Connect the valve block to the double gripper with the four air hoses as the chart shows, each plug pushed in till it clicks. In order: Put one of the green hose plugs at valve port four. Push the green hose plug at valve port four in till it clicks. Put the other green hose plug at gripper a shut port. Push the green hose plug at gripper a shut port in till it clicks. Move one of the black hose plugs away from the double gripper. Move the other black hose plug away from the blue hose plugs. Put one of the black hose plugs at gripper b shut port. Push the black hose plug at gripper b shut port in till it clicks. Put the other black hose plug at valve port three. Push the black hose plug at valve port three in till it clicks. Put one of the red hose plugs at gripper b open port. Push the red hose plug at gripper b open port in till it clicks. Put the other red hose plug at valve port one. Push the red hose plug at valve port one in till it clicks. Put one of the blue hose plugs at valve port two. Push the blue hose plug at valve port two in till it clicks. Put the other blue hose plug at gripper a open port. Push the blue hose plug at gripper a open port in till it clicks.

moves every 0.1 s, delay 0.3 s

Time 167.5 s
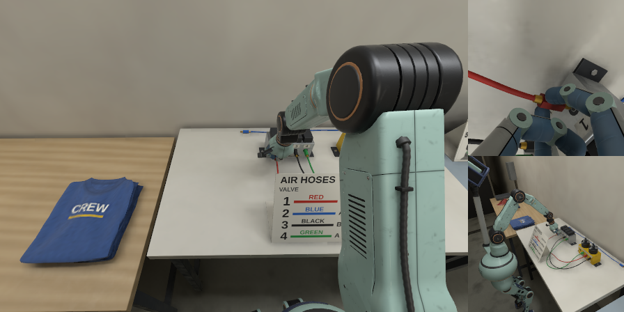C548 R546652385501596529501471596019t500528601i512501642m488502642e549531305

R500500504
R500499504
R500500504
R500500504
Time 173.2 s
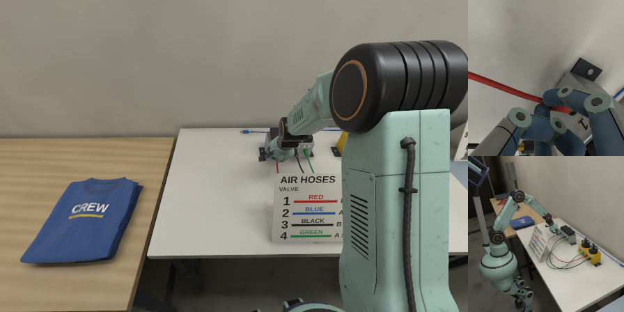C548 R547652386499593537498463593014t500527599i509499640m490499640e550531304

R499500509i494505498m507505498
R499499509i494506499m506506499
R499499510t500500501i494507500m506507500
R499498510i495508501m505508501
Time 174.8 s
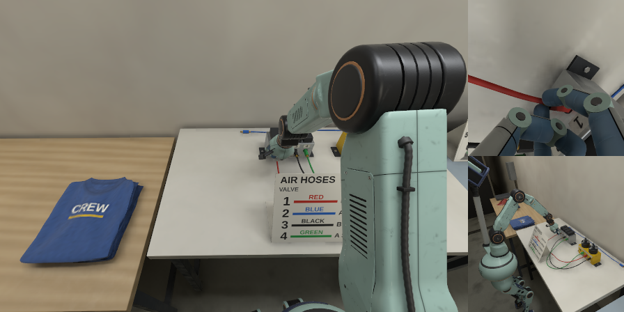C548 R547652386499593537498463593015t500528600i509501641m490502641e550531304

Rt500499498i495499497m506500497
Rt500499499i495500498
hold
Rt500499499i504502500m496502500
Rt500500499
Ri505501499m496502499
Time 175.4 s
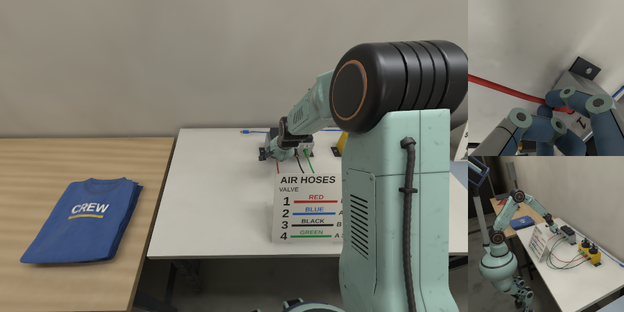C548 R547652386499593537498463593015t500527600i509504642m490505641e549530304

Ri504502499m496502499
Rt500501501i506505502m493505502
Rt500501502i508507504m492506504
Rt500500501m495504503
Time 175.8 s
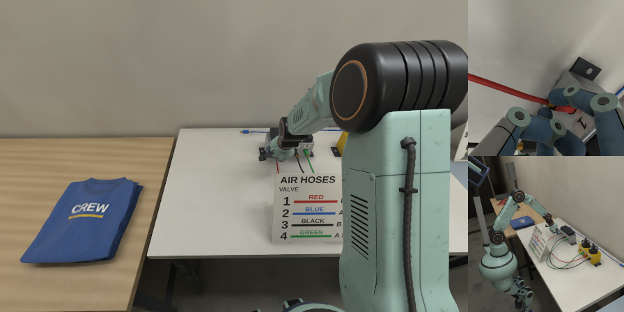C548 R547652386499593537498463593022t500527598i513505641m486507640e549530304

Rt500499499i505504503m497502503
Ri503502502m498501502
Rt500499498i502502502
Rm499501502
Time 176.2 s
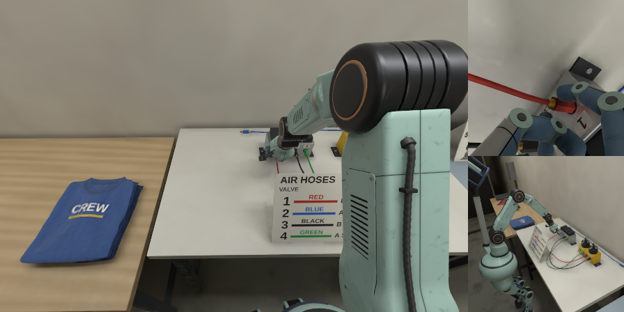C548 R547652386499593537498463593034t500527599i521512645m479512644e549530304

hold
Rt500500501
R500499500t500501501
R500493500t500501502
R500485500t500501502
R500478499t500501502
R500472498t500501502
R500467493t500500502
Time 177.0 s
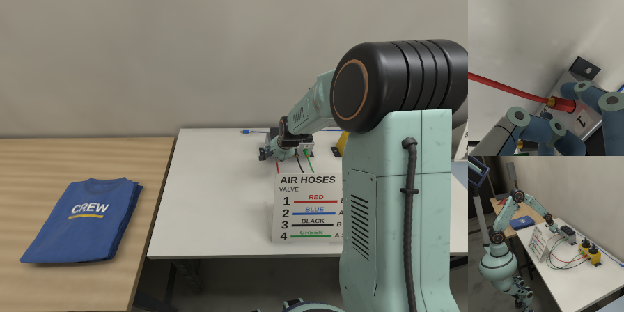C548 R547650386499593537498463593037t500528599i523514646m477513647e550529302

R500463487
R501465484
R501470484
R500483490
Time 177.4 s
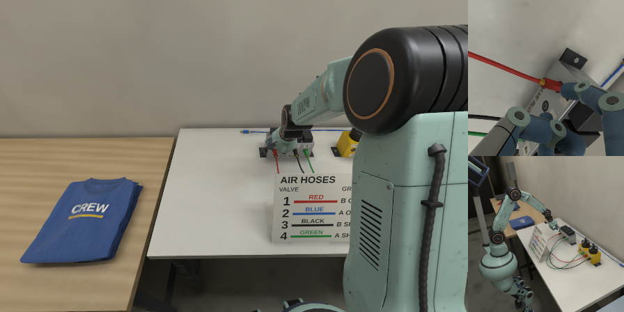C548 R547637383499593537498463593038t500528602i523514646m477513647e550522292

R500495497
hold
R500500501
hold
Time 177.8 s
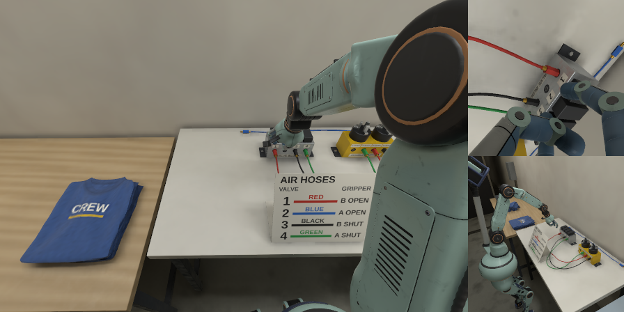C548 R547627378499593537498463593038t500528602i523514646m477513647e551517285

hold
B502502500
B507508500
B515515500
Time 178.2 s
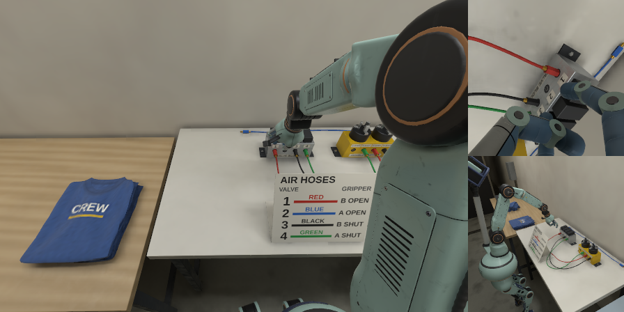C548 R547627378499593537498463593038t500528602i523514646m477513647e551517285

B522522500
B527528500
B530532500
B530533500
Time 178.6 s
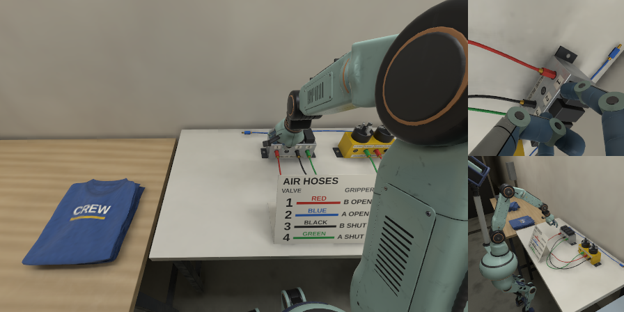C548 R547627378499593537498463593038t500528602i523514646m477513647e548518287

B528530500
B525526500
B520521500
B513514500
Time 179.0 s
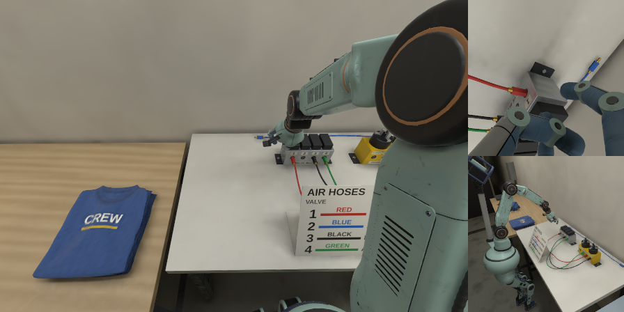C548 R547627378499593537498463593038t500528603i523514646m477513647e549517286

B506506500
hold
hold
hold
